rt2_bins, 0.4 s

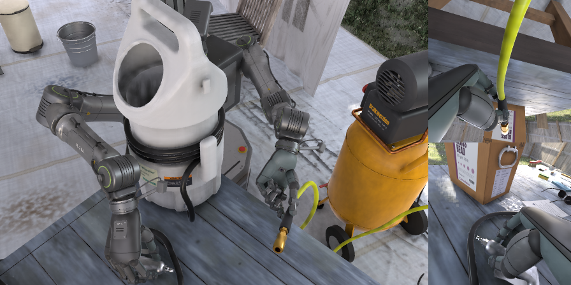R 567 -704 823, 28 18 -94, 51 -86 -1, 23, tips 19 31 148, 25 72 149, 4 71 148, -14 69 145, -32 69 130. L 737 -397 879, 70 -71 3, 33 36 87, 5, tips 19 -39 148, 19 -71 149, 8 -53 75, -12 -51 66, -26 -49 61. Camera 942 -898 1667, -46 51 -72, 74 67 0

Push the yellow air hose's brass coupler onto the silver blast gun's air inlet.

0 138 145 134 135 117 156 237 127 129 127 128 127 128 128 128 129 128 128 128 128 128 128 123 127 134 152 86 96 255 128 128 128 128 128 128 128 128 128 128 128 128 128 128 128
